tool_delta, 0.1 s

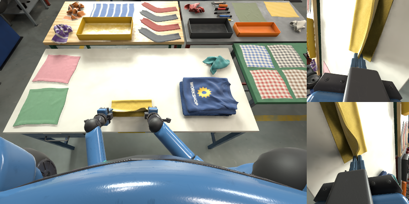R -20 805 375, -16 70 69, 6 -70 72, 3. L -272 805 368, 9 71 70, 4 69 -72, 3. Base. Head 0 62. Camera 1666, 0 88 47, 100 0 0

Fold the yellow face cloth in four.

R497481511497500500497 L498520510503500500497 B500500500
